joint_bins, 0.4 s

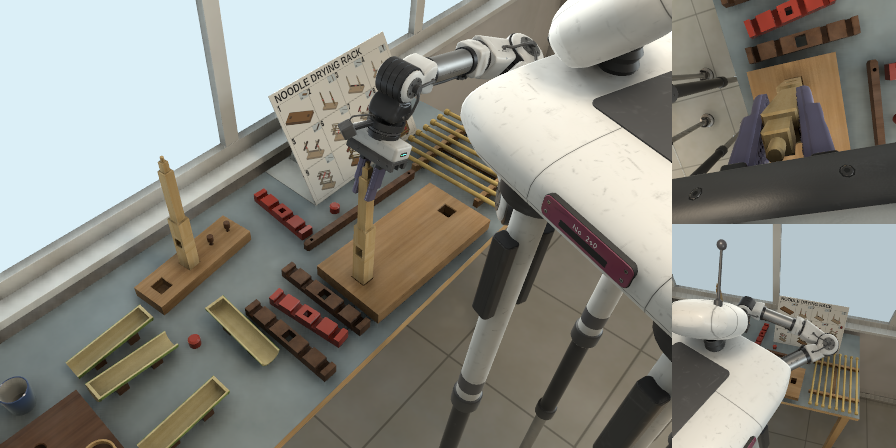R joints 38 96 -60 141 -63 83 1, 443 216 303, -10 33 -94, 96 29 0, 22. Torso joints 680. Base. Camera -287 663 1100, 61 -32 -72, -47 -88 0

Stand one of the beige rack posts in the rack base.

129 127 124 129 125 126 127 0 128 128 128 128
